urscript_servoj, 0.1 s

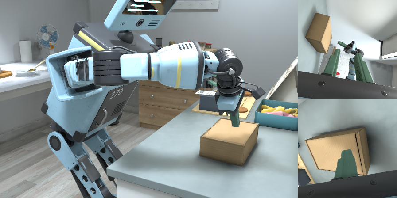R joints 136 39 -103 71 120 -73 34, 645 -218 139, 12 41 -90, -7 -90 -42, 0. L joints 72 79 -50 135 -165 2 -26, 484 187 180, 63 -78 -2, 3 -1 100, 30. Torso joints 355. Base. Camera 780 -1100 447, -42 87 -27, 90 44 1
servoj([2.3783, 0.6739, -1.7935, 1.2374, 2.0993, -1.2730, 0.5921]) # right
rq_move(255) # right
servoj([1.2497, 1.3826, -0.8791, 2.3519, -2.8795, 0.0305, -0.4533]) # left
rq_move(184) # left
set_torso([0.355])
set_base([0.000, 0.000, 0.0000])

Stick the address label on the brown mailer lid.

servoj([2.3776, 0.6738, -1.7936, 1.2368, 2.0996, -1.2733, 0.5912]) # right
rq_move(246) # right
servoj([1.0341, 1.4237, -0.6740, 2.3390, -2.8678, -0.0478, -0.4785]) # left
set_base([0.000, 0.000, 0.0001])
